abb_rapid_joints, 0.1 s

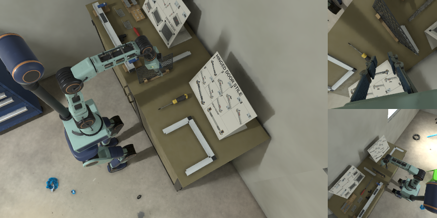R joints -3 5 -2 90 0 70 -151, 524 14 231, 27 1 -96, 44 89 13, 36. Torso joints 305. Base. Camera 234 -600 1355, 16 33 -93, 88 -47 -1
MoveAbsJ [-3.2,5.3,-1.7,89.7,0.1,69.5,-151.0], vmax, fine, tool0;
g_MoveTo 36.1;
Set_torso [304.9];
Set_base [0.0,0.0,0.0];

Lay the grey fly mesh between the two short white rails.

MoveAbsJ [-6.3,4.7,1.8,90.1,-2.5,67.6,-160.6], vmax, fine, tool0;
Set_base [0.1,0.0,0.0];
